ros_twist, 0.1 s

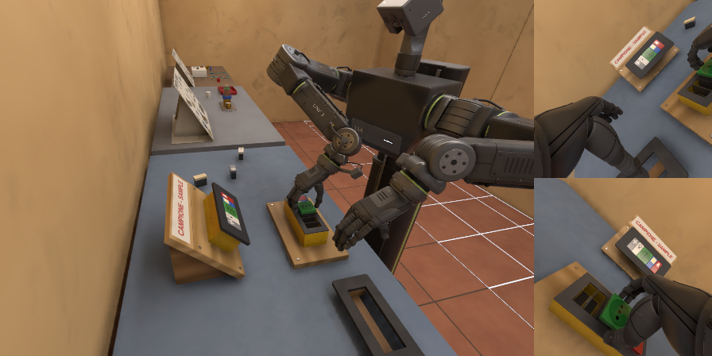R 447 64 87, 0 0 -100, 95 -30 0, 52, tips 13 7 104, 20 71 105, 6 71 105, -9 35 48, -19 35 45. L 500 281 172, 0 0 -100, -91 41 0, 81, tips 13 10 103, 18 -89 104, 3 -90 105, -11 -90 102, -24 -88 86. Base. Camera 889 514 539, -49 -71 -51, -84 54 4

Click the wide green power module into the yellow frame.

right_twist: {linear: {x: 0.000, y: 0.000, z: 0.000}, angular: {x: 0.00, y: 0.00, z: 0.00}}
right_gripper: {position: 0.053}
right_thumb: {thumb_x: 0.000, thumb_y: 0.000, thumb_z: 0.000}
right_index: {index_x: 0.000, index_y: 0.000, index_z: 0.000}
right_middle: {middle_x: 0.000, middle_y: 0.000, middle_z: 0.000}
right_ring: {ring_x: 0.001, ring_y: -0.016, ring_z: 0.014}
right_little: {little_x: 0.009, little_y: -0.015, little_z: 0.024}
left_twist: {linear: {x: 0.000, y: 0.000, z: 0.000}, angular: {x: 0.00, y: 0.00, z: 0.00}}
left_gripper: {position: 0.081}
left_thumb: {thumb_x: 0.000, thumb_y: 0.000, thumb_z: 0.000}
left_index: {index_x: 0.000, index_y: 0.000, index_z: 0.000}
left_middle: {middle_x: 0.000, middle_y: 0.000, middle_z: 0.000}
left_ring: {ring_x: 0.000, ring_y: 0.000, ring_z: 0.000}
left_little: {little_x: 0.000, little_y: 0.000, little_z: 0.000}
cmd_vel: {linear: {x: 0.000, y: 0.000}, angular: {z: 0.00}}
